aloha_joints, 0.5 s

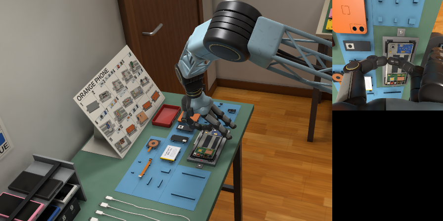R joints -8 64 -41 91 45 46 132, 726 -261 44, -8 -8 -99, -100 5 8, 0, tips 0 -13 158, 30 116 164, 0 9 160, -30 116 164. Torso joints 605. Camera 310 882 1034, 36 -73 -59, -93 -36 -12
[-0.142, 1.114, -0.722, 1.587, 0.790, 0.808, 2.309, 0.00, 0.000, -0.013, 0.158, 0.030, 0.116, 0.164, 0.000, 0.009, 0.160, -0.030, 0.116, 0.164, 0.605]

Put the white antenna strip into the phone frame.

[-0.119, 1.132, -0.710, 1.603, 0.817, 0.776, 2.267, 0.00, 0.000, -0.011, 0.157, 0.030, 0.119, 0.161, 0.000, 0.007, 0.159, -0.030, 0.115, 0.164, 0.605]
